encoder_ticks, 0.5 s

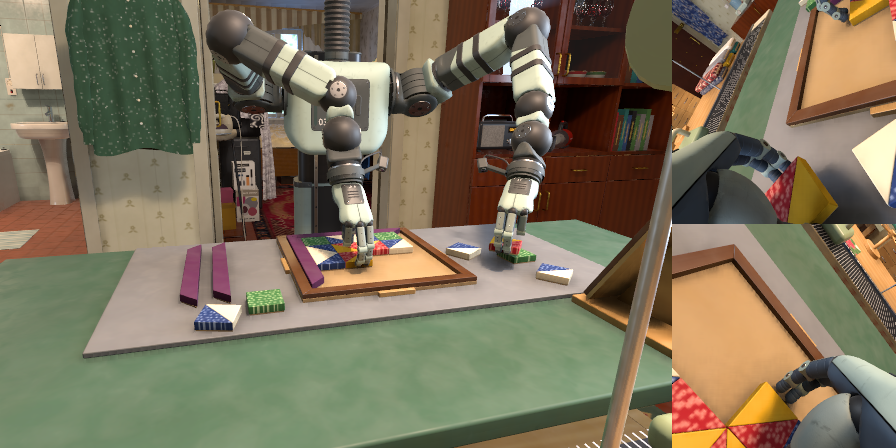R joints 110 9 57 95 54 7 -12, 513 -27 41, -21 -2 -98, 97 12 -21, 60, tips 12 3 104, 20 75 105, 5 75 105, -8 34 56. L joints 129 36 13 102 -1 -6 -63, 538 241 52, 0 0 -100, -80 59 0, 45, tips 13 -10 104, 19 -68 105, 5 -68 105, -8 -35 47. Torso joints 680. Base. Camera 1228 -172 297, -95 14 -28, 15 99 1
3302,2156,2701,3127,2659,2124,1914,60,12,3,104,20,75,105,5,75,105,-8,34,56,3515,2458,2191,3212,2039,1982,1330,45,13,-10,104,19,-68,105,5,-68,105,-8,-35,47,680,0,0,2048

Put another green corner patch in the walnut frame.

3316,2237,2675,3164,2606,2223,1859,59,12,2,104,19,75,105,5,76,105,-9,34,56,3471,2365,2251,3195,1993,1904,1243,30,14,-28,102,19,-58,104,5,-59,103,-8,-35,47,680,0,0,2048
